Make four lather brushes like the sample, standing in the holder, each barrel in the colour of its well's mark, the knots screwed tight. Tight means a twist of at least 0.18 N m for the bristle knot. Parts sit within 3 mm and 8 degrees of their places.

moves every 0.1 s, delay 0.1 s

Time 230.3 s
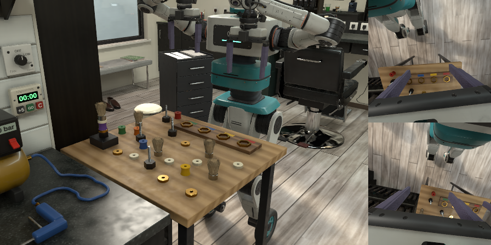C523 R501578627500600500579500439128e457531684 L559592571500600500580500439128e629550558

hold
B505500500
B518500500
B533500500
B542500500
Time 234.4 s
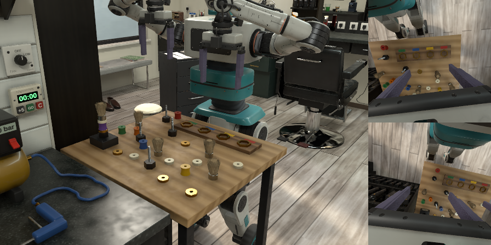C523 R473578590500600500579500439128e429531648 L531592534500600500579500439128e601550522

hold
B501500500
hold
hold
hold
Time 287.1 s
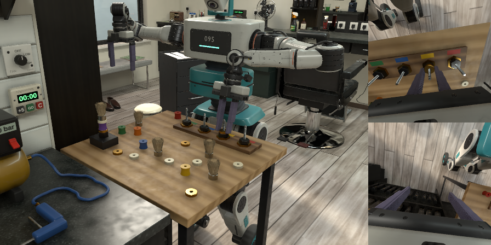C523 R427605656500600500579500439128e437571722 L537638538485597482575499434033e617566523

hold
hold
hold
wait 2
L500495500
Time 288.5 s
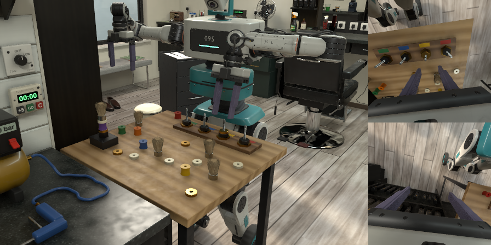C523 R427605656500600500579500439128e437571722 L534620530485597482576500435056e617559524

L485498459499498501500
L485499459499498501500e490498497
L485500459498497501500e488498496
L484500459498497501500e486499496
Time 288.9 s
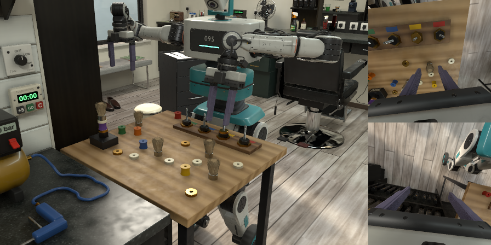C523 R427605656500600500579500439128e437571722 L528619512485597481578500438056e613559522

L485500460498497501500
L486498459498497501500
L486497459
L487499459499498501500
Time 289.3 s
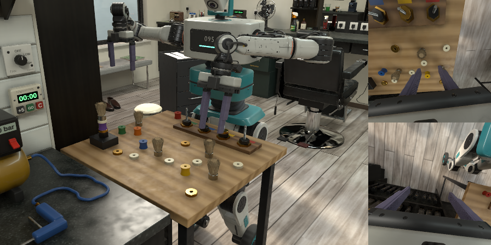C523 R426605656500600500579500439128e437571722 L521619494485597479581500441056e606559520

L486500459498497501500
L485501458498497501500e476499497
L484501458498497501500e472498498
L484500459498497501500
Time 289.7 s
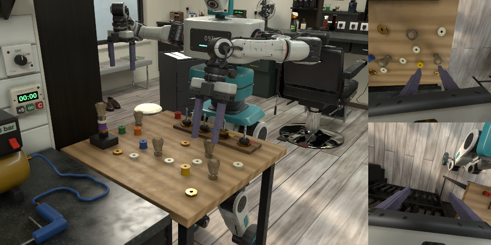C523 R426605656500600500579500439128e437571722 L515619476485596477583500444056e596559519

L484500460498497501500
L484499461498497501500
L486501462
L488511467498498501500
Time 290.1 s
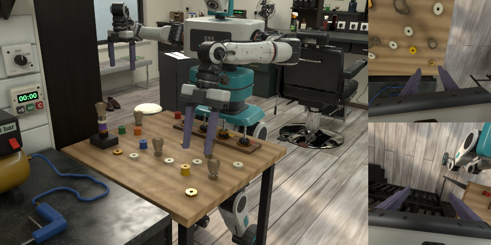C523 R427605656500600500579500439128e437571722 L508619458485596476585500448056e580560519

L490524475
L495536486498499500500
L498542495
L498540498
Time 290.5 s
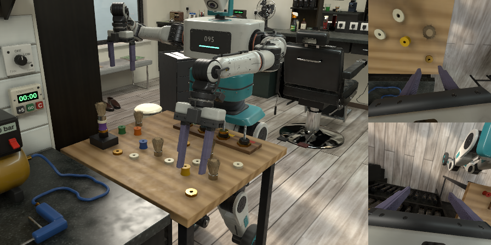C523 R426605656500600500579500439128e437571722 L505631450485596475586500449056e566566522

L497533499e495513502
L497523500
L500513500
L500507500
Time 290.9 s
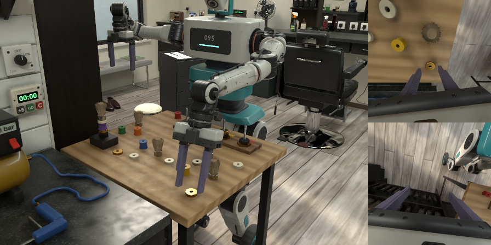C523 R426605656500600500579500439128e437570722 L504643449485595474586499450056e565572522

hold
L500500500
hold
hold
L501501500
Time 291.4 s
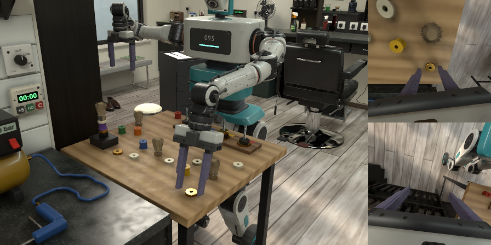C523 R427605656500600500579500439128e437570722 L504644449485595474586500449056e565573523

L502502500
L503504500
L502504500
L501502500
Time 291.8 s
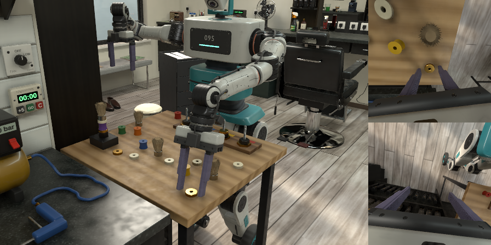C523 R427605656500600500579500439128e437570722 L505646449485595474586499449056e566573522

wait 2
L500500500500500500460
L500500500500500500460
L500500500500500500460
L500500500500500500460
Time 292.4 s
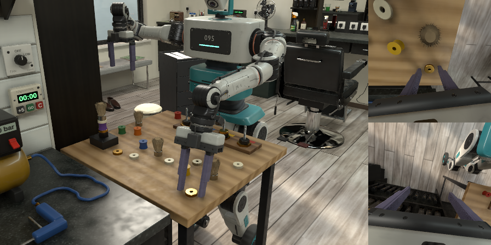C523 R426605656500600500579500439128e437570722 L505646449485595474586500449044e566574522

L500500500500500500490
L500500500500500500490
L500500500500500500490
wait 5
L500495500
L500487500
L500475501
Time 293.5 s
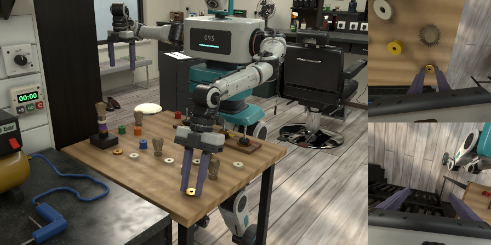C523 R426605656500600500579500439128e437570722 L505645449485595474586500449034e566573522

L500465502
L501458502
L502456503
L507462513e522478496
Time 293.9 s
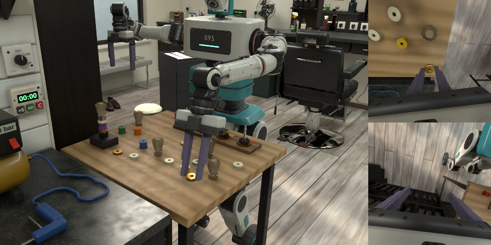C523 R426605656500600500579500439128e437570722 L506631450485595473586499450034e569567521

L515472523500501500500
L523485532
L526495537501502500500
L525501540
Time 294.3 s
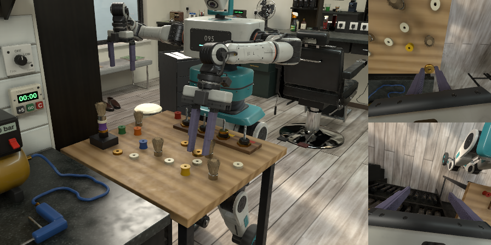C523 R426605656500600500579500439128e437570722 L511618459485595473586499449034e584560519

L525503541502502500500e542499503
L525502541502503500500e540498506
L525501541
L526501540501502499500
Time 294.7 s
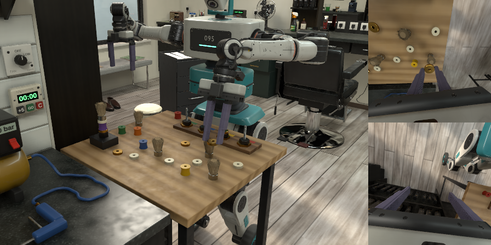C523 R427605656500600500579500439128e437571722 L523618476483595473584500446034e604559520

L528500539501502499500
L528501539501502500500
L527502539501502500500
L526502539501502499500
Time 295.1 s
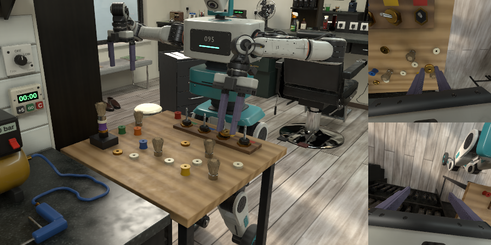C523 R426605656500600500579500439128e437571722 L535619493483595474583499444034e620561525

L526501539501502499500e528501515
L525500540501502500500e526500516
L523500540501502500500
L522503537
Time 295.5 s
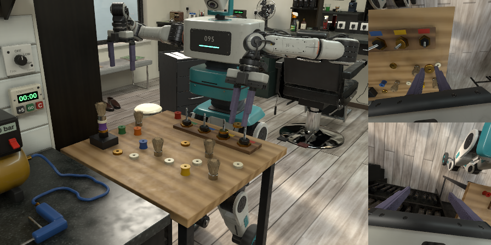C523 R426605656500600500579500439128e437570722 L546619511482595474581499441034e632562531

L519506530501502499500
L512508517
L505510506
L501507502501500500500
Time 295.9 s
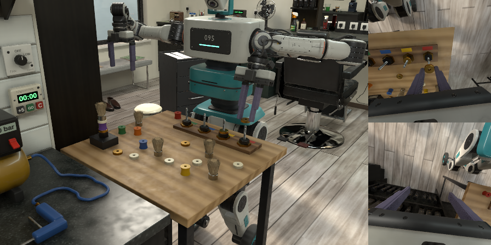C523 R427605656500600500579500439128e438570722 L553620523482595475580499440034e640564537

hold
L500500500
hold
hold
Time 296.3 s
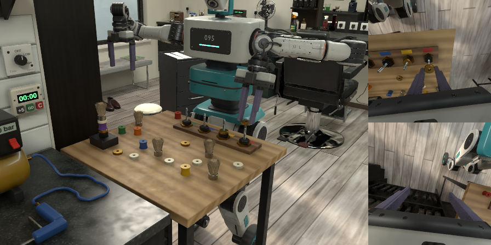C523 R426605656500600500579500439128e438570722 L554623523482595476580499439034e641564538

hold
L499501499
L499503499
L499502499
hold
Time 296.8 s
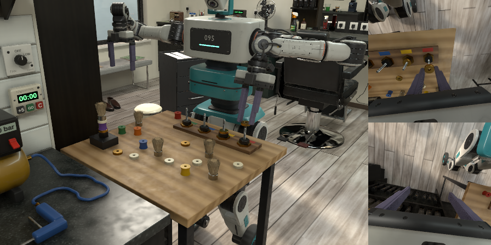C523 R426605656500600500579500439128e438570722 L554623523482595475580499439034e641564537

hold
L500500500
hold
L500502500
L500503500
L500504500
L500504500
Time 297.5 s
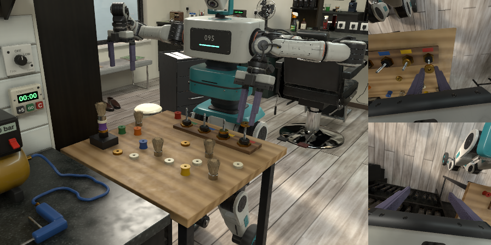C523 R427605656500600500579500439128e438570722 L554624523482595476580499439034e641565537

L500504499
L500503499
hold
hold
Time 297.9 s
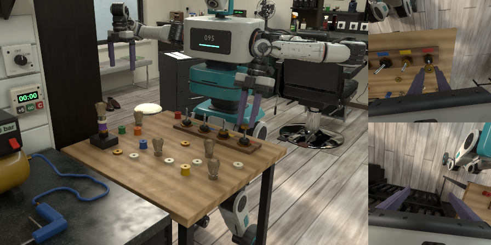C523 R427605656500600500579500439128e438570722 L554626523482595476580499439034e641565537

L500500500
hold
L500501500
L500504500
L500507500
L500509500
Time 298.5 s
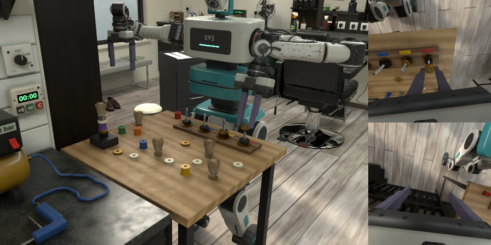C523 R426605656500600500579500439128e438570722 L554626523482595475580499439034e641565537

L500511500
L500512500
L499512500
L499511500
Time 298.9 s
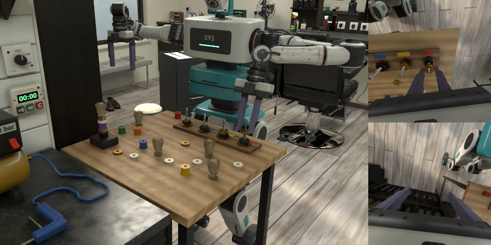C523 R427605656500600500579500439128e438570722 L554632523482595476580499439034e641566537

L500510501
L500508500
L501507500
hold
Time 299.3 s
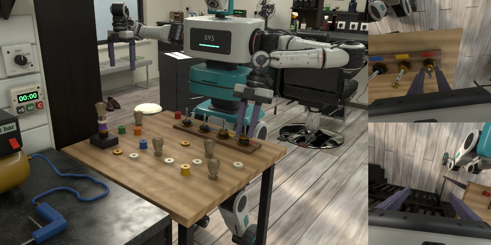C523 R427605656500600500579500439128e438570722 L553636523482595476580499439034e640567537

L500501500
hold
hold
L500500500500500500522
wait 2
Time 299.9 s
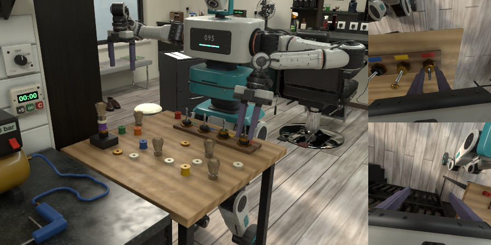C523 R427605656500600500579500439128e438570722 L554637523482595475580499439034e640567537

hold
hold
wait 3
L500496500
L500490501
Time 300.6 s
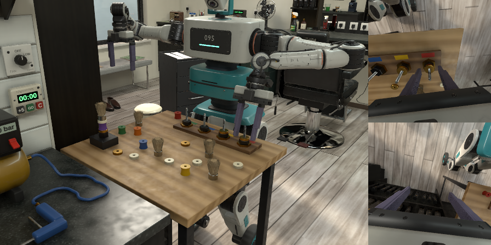C523 R426605656500600500579500439128e438570722 L553637523482595475580499439056e640567537

L500480500
L498471499
L491467500500502500500
L482470500500504500500
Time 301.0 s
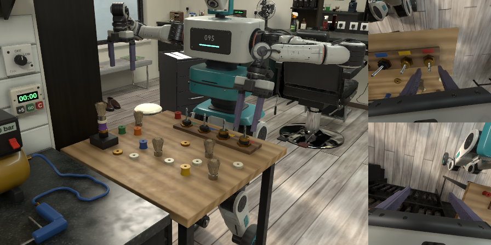C523 R427605656500600500579500439128e438570722 L553627523482595475579499439056e640566537

L470481498500506500500e472488480
Re498503498 L460492495500509500500e464487477
L456497494500510500500
L454498495500510500500
